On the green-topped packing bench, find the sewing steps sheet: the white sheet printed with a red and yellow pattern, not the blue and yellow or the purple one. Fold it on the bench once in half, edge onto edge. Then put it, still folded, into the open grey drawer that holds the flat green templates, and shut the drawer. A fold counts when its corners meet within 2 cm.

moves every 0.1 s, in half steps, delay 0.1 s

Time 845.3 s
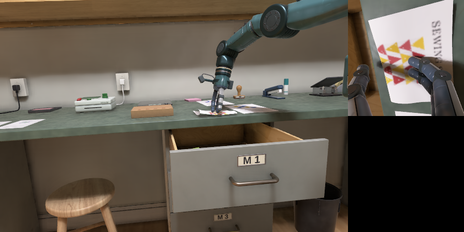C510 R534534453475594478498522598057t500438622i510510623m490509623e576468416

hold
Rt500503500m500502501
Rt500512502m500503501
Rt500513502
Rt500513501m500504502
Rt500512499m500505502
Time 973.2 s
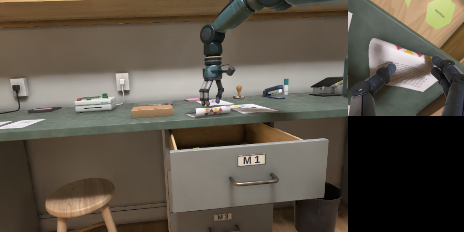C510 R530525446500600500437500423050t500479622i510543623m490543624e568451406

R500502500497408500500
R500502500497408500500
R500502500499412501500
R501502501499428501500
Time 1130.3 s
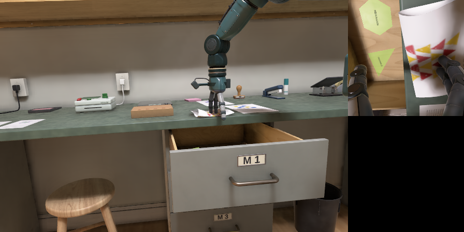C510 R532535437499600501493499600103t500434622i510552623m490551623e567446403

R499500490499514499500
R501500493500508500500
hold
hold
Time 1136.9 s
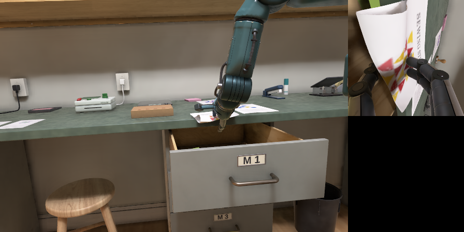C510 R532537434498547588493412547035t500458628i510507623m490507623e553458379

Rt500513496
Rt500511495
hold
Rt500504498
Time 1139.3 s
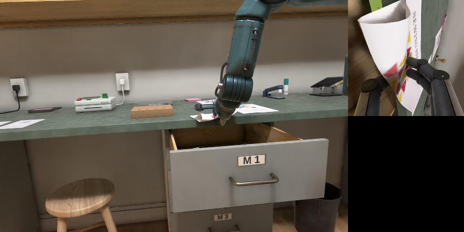C510 R532537433498547588493412546001t500491622i510507623m490506622e553457379

hold
hold
hold
hold
Rt500506497i500495498m500495498
hold
hold
Rt500506497
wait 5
R500496500
R501488501
R503482503499500501500
R501476504497500503500
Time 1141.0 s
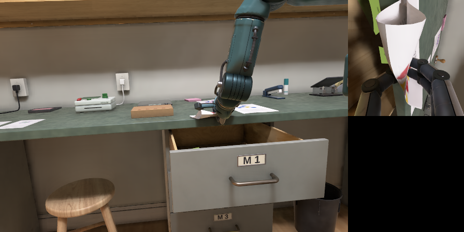C510 R532535434498547588493412547000t500492622i510507622m490507622e554455379

R501466507493498504500i500495498
R500460511486498506500
R500462514482498504500
R501466516477496500500
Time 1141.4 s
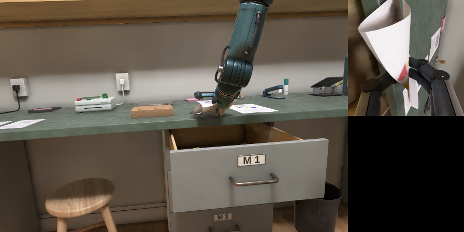C510 R531527436496554584496416554000t500492622i510507622m490506622e560445382

R500470517473496496500
R501472518469496494500
R500474517466496494500
R500476517466494491500
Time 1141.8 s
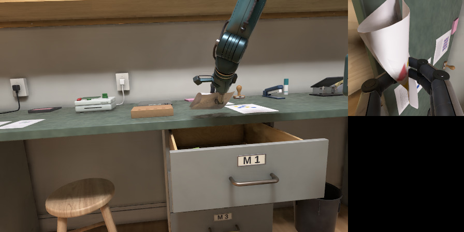C510 R531522439495569573492427568000t500492622i510507622m490506622e565437385

R499478516469492491500
R500480514469490491500
R501480516473484490500
R501480518477478489500
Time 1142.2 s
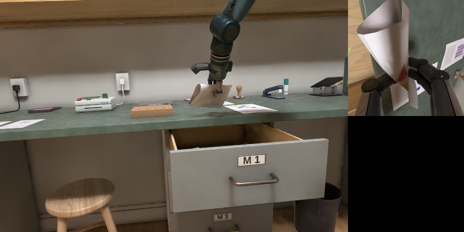C510 R531517443497585553484447583000t500492622i510507622m490507622e568431389

R503484517479476487500
R501486516479474487500
R500490511482478490500
R500494506486486494500
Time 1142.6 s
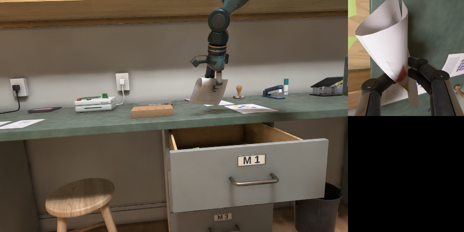C510 R530513447497593537465464587000t500493622i510507622m490507622e570431393

R501496501493492496500
hold
R503502497500500500500
hold
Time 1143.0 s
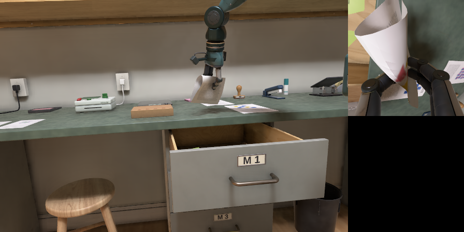C510 R530512448497595531458471586000t500493622i510507622m490507622e570433395

hold
hold
R503500497501494499500
R503500497500484497500
R501500499499476493500
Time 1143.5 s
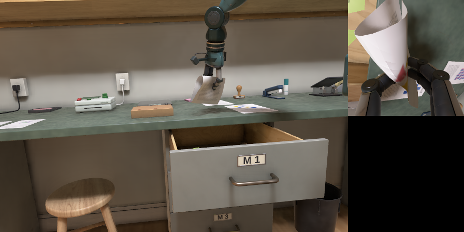C510 R530512448497595531455471584000t500493622i510507622m490507622e571433395

R501500499499468490500
R503500500499458487500
R503498500500450486500
R501498499500448486500
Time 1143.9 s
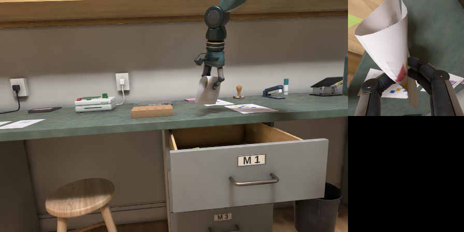C510 R530511448497596529427478565000t500493622i510507622m490507622e571434396

R501500499499448484500
R503500500500446483500
R503500497500446483500
R503500497499448484500
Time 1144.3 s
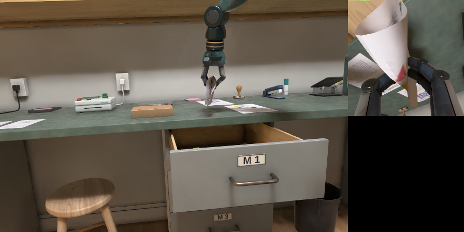C510 R530511448497596528407487535000t500493622i510507622m490507622e572434397

R501500499499448484500
R501500499501446484500
R503500497503446486500
R503500497503448486500
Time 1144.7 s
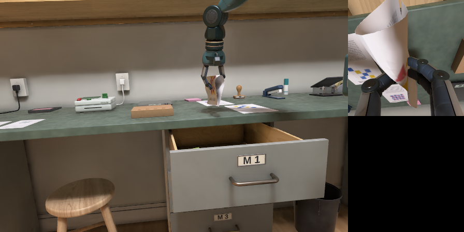C510 R530511448498596526400499495000t500493622i510507622m490507622e572435398

R503500497504448484500
R503500497504448484500
R503500497503448486500
R503502497503446486500
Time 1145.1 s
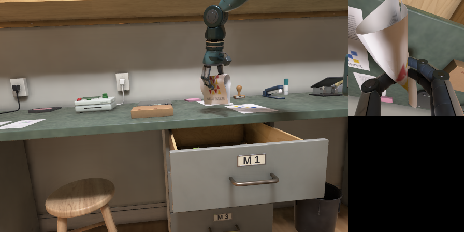C510 R530511448498596528413512452000t500493622i510507622m490507622e572435397

R503502497504446484500
R503502497504448484500
R501502496504448484500
R501502496510448484500
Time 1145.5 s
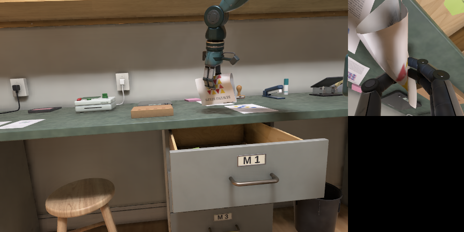C510 R530511448498595530438522425000t500493622i510507622m490507622e573435397

R503502494517450483500
R506504494518452485500
R503504494517450483500
R503504494517450483500
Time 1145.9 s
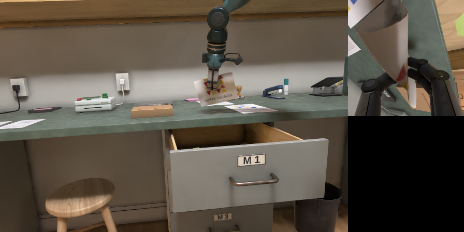C510 R530512447496592539474537411000t500492622i510507622m490507622e574434395

R504506493518452485500
R506508492523456486500
R506510492528462492500
R506514489537474500500
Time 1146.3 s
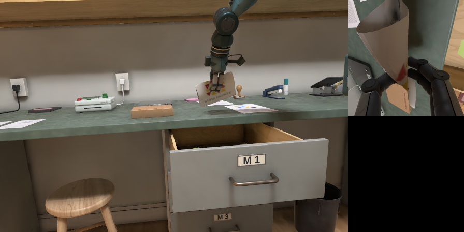C510 R531513446489584554514555418000t500492622i510507622m490507622e576432392

R507518487544484507500
R506524486548488512500e521546473
R503530480551488514500
R500530477542488514500
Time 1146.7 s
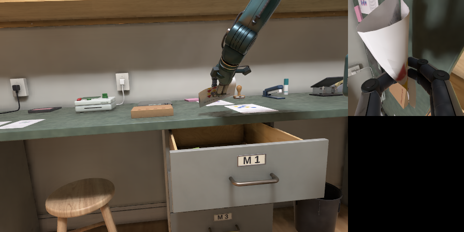C510 R532517444480563575517578439000t500493622i510507622m490507622e579438388

R499530479528490511500
R500520489514496506500
R501508496
hold
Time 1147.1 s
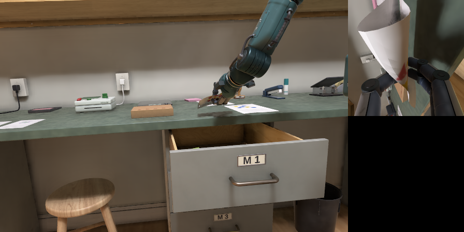C510 R531522441472547584515588456000t500493622i510507622m490507622e579449384

hold
R503506494
R503512492501500501500
R501518490
R503520489503502500500
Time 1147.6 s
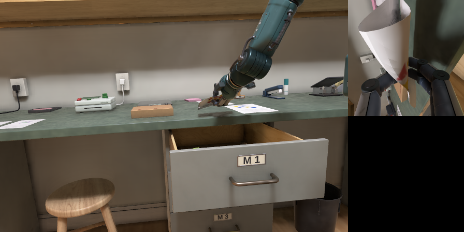C510 R531523440472547584515589456000t500493622i510507622m490507622e578450383

R503522486
R501522484501502501500
R503520483
R504518482500502500500
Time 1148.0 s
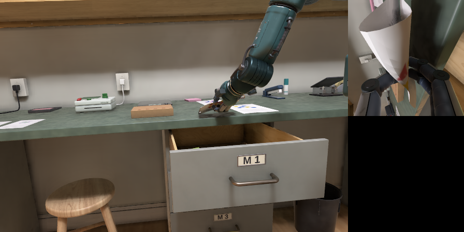C510 R531528438473545585514589457000t500493622i510507622m490507622e576454382

R504520482
R503520483500502500500
R501520484
R501522487
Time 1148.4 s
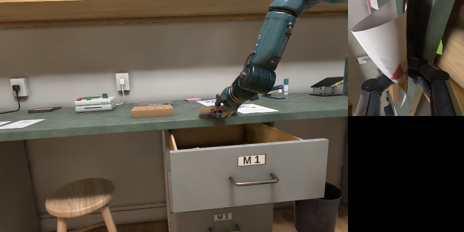C510 R532532434474545585513589457000t500493621i510507622m490507622e574457380

R503520492
R504518496
R503512497
R501508499
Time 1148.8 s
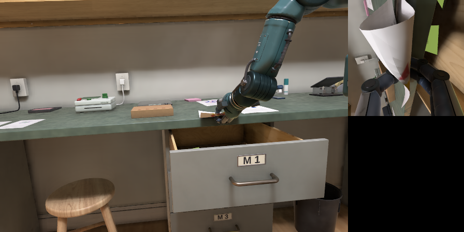C510 R532536432474545585513589457000t500493621i510507622m490507622e572461379

hold
hold
hold
hold
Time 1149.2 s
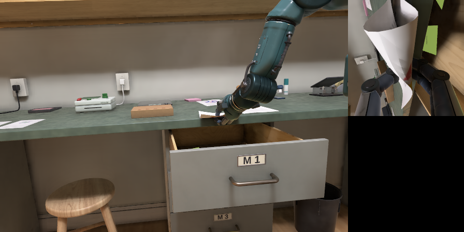C510 R532537432474545585513589457000t500492621i510507623m490507622e572461379

hold
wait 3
R501502501
hold
R501500501
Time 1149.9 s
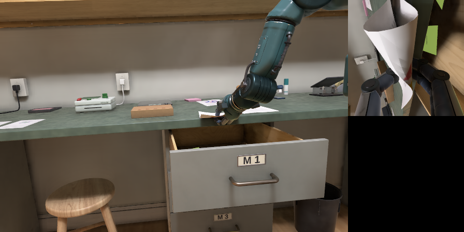C510 R532537433474545585513589457000t500492621i510507623m490507622e572461379

hold
hold
R501502499i500507500m500508501
Ri500509498m500513501
Ri500510499m500513501
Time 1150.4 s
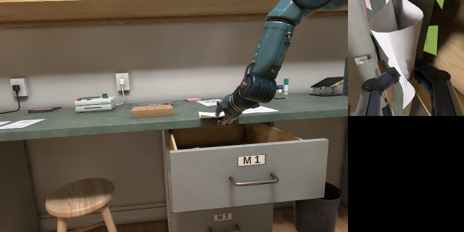C510 R532537433474545585513589457001t500494621i510510622m490510623e572461379

Ri500511500
Ri500507502
hold
Ri500501501
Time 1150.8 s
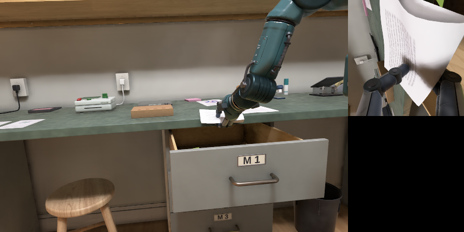C510 R532537433474545585513589457009t500498619i510521623m490521623e572461379

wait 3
R501502501
R501502504
R501502507
R501502507
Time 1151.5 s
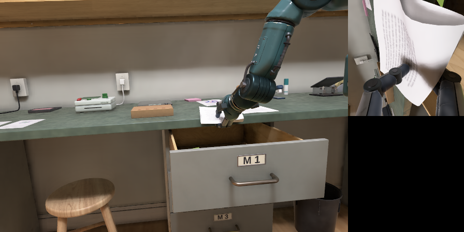C510 R532537434474545585513589457009t500498619i510521623m490521623e572461380

hold
hold
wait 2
R501502501492500497500
R501500501483500494500
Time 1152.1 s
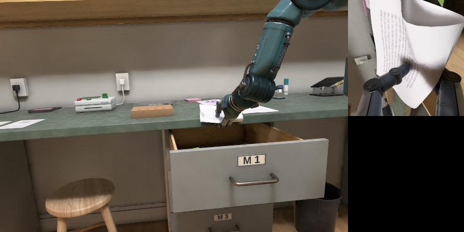C510 R532537434474546585514589456009t500498619i510521623m490521623e572461380

R501498504480500494500
R501498504480502494500
R500498503480500494500
R500498503480500494500
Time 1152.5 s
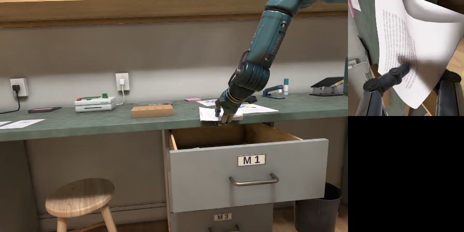C510 R532536435477559577517581443009t500498619i510521623m490521623e573455383

R500498506480500494500
R500500506480500494500
R501500504480500494500
R501500504480500494500
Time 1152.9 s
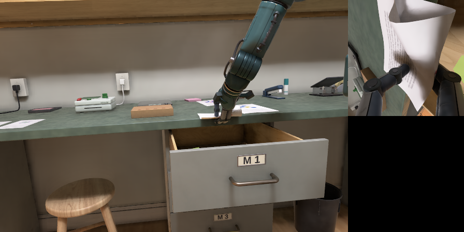C510 R531536436480571567521570432009t500498619i510521623m490521623e574450386

R503502497506500503500
R503502494
hold
hold
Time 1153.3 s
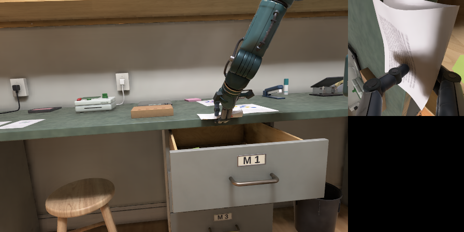C510 R531536436479571567520571432009t500498619i510521623m490521623e574449387

hold
hold
hold
hold
hold
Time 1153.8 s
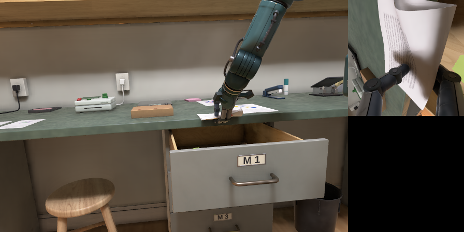C510 R531536436479571567520571432009t500498619i510521623m490521623e574450387

hold
Ri500505500m500505500
Ri500519500m500519500
Ri500522501m500522501
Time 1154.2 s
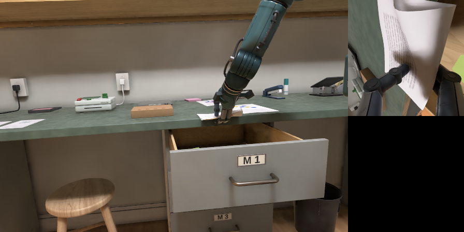C510 R531536436479571567520571432010t500498619i510522623m490522624e574450387

Ri500522500m500522500
Ri500516499m500517499
Ri500513499m500514499
Ri500510499m500511499
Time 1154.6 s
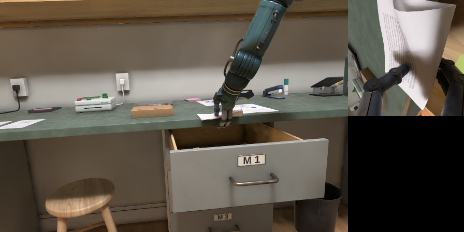C510 R531536436479571567520571432034t500498619i510546624m490546624e574450387

Ri500508499m500509499
Ri500508499m500509498
Ri500507499m500508498
Ri500506499m500507498
